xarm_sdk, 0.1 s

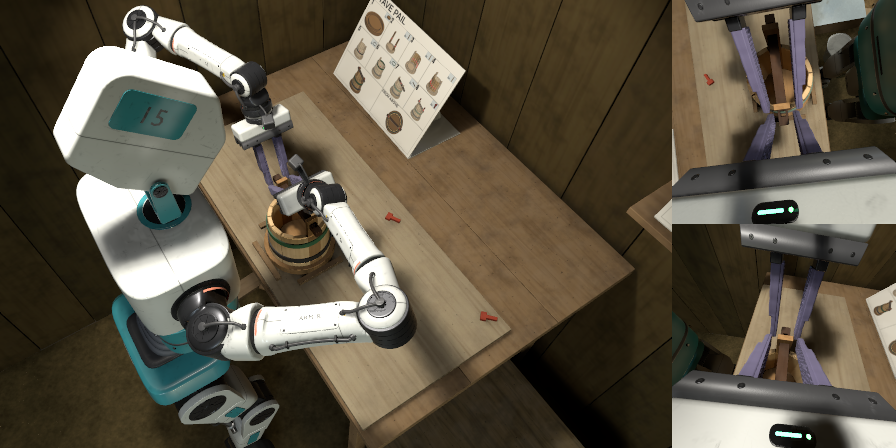R 352 75 199, -1 76 -64, 100 1 0, 46. L 353 108 197, 0 -31 -95, -100 -2 0, 34. Base. Camera 2 -705 1299, 30 47 -83, 84 -54 0
right.set_servo_cartesian([352.4, 75.2, 198.8, -179.7, -49.9, 90.6])
right.set_gripper_position(303)
left.set_servo_cartesian([352.7, 108.4, 197.1, 179.8, -18.1, -89.0])
left.set_gripper_position(225)
base.move(0.0, 0.0, 0.0)

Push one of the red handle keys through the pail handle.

right.set_servo_cartesian([352.6, 69.6, 206.5, -179.7, -49.9, 90.6])
left.set_servo_cartesian([352.6, 110.9, 206.3, 179.8, -18.1, -89.0])
